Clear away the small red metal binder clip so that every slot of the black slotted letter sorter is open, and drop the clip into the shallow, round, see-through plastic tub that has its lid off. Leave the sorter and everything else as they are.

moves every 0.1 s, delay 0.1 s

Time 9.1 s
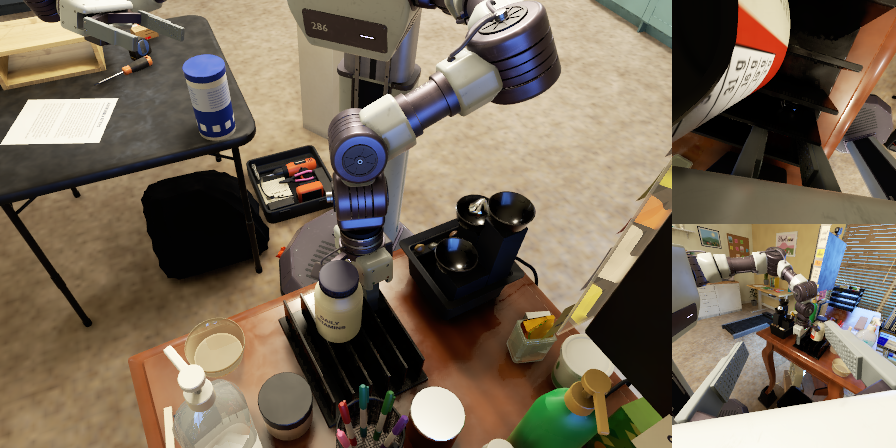C549 R427607437590512458463466413104e375630522 L510686363507599486456516588031e554586394

L498463508
L494461512499500501500
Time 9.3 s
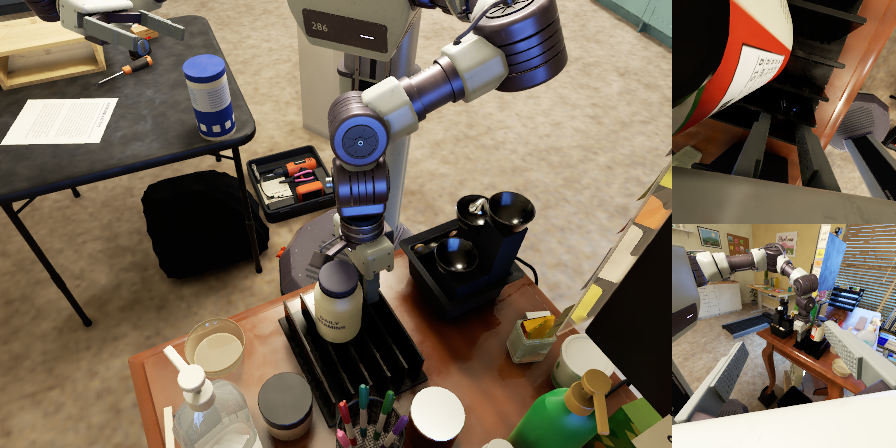C549 R427607437590512458463466413104e375630522 L510679364507599486456516588031e555581395

L482462516497502502500e493474508
L469466516497504503500e482474509
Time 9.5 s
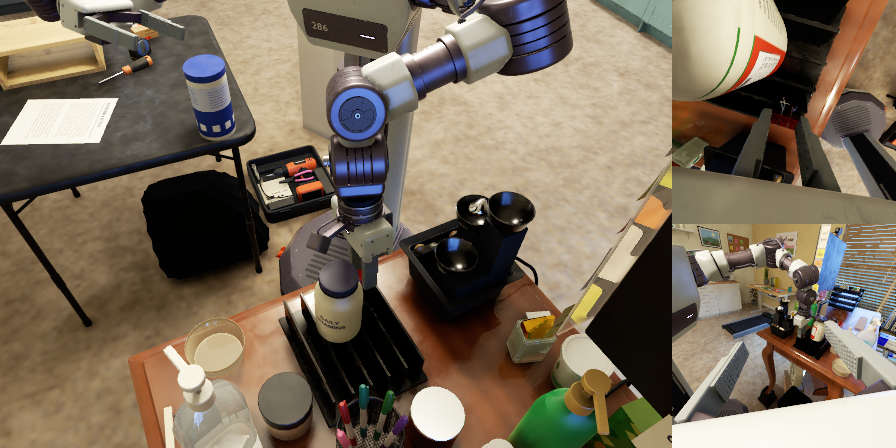C549 R427607437590512458463466413104e375630522 L509671366506599485456516588031e556577396

L457479508498505503500e468486507
L449491496499506504500e460498505
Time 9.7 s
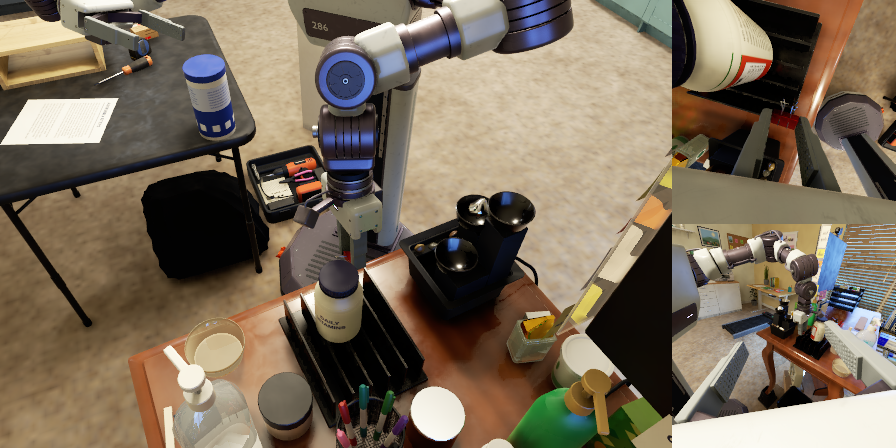C549 R427607437590512458463466413104e375630522 L502664369504598482458518589031e553571398

L447502485498506505500
L449507477497505506500
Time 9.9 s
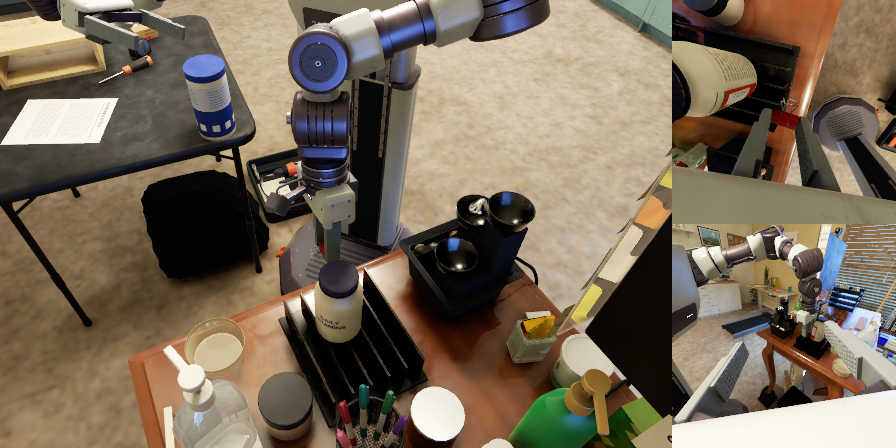C549 R427607437590512458463466413104e375630522 L491661369501598481462517591031e545570399

L453511472495504506500
L456512469494503507500
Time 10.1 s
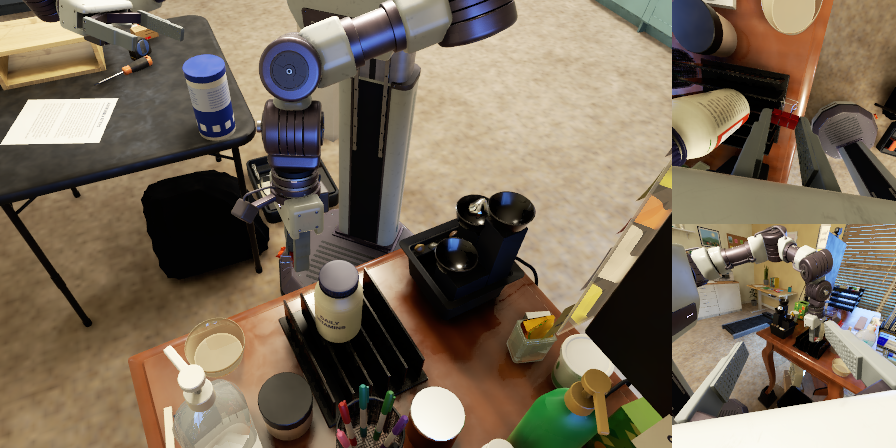C549 R427607437590512458463466413104e375630522 L480663364497598480464517592031e536572400

L457514467493503508500
L458515466493504509500
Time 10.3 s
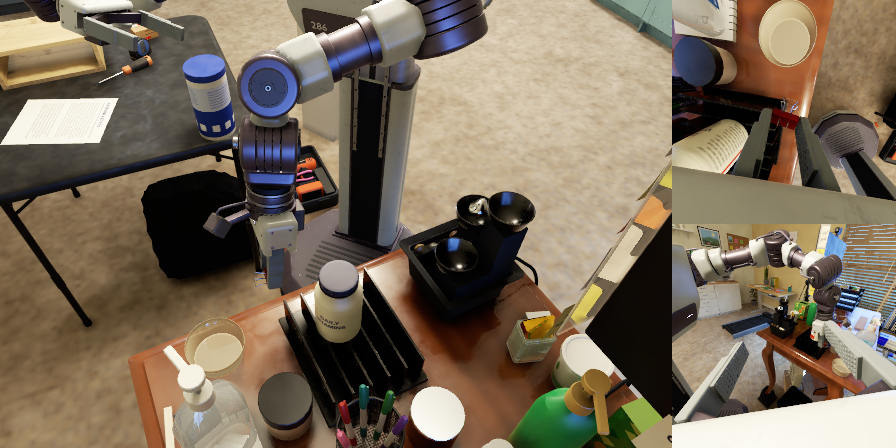C549 R427607437590512458463466413104e375630522 L471665358492597477466519592031e529577400

L461516468493504509500
L468517472494504508500
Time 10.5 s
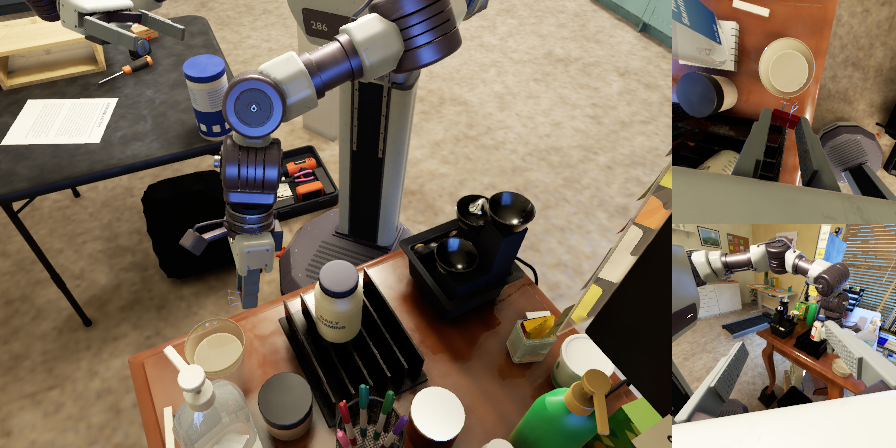C549 R427607437590512458463466413104e375630522 L461669350486595473467521592031e522583401

L477519479495504506500
L485518486496503504500
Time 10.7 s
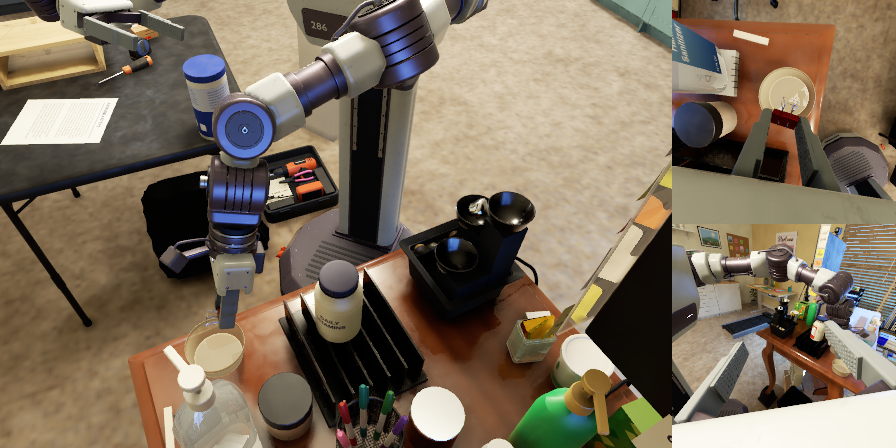C549 R427607437590512457463466413104e375630522 L454672344480593470468523592031e516589403

L493511493
L499503498
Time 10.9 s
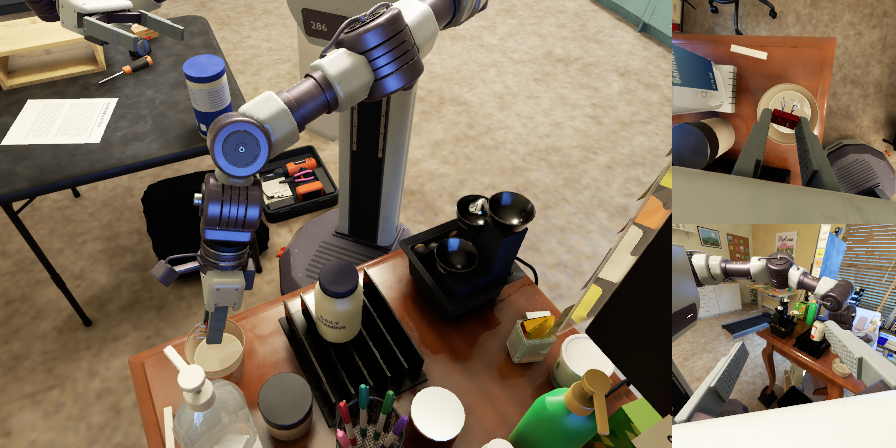C549 R427607437590512458463466413104e375630522 L451676342477592469470524592031e513594404

hold
L504499501500500501500
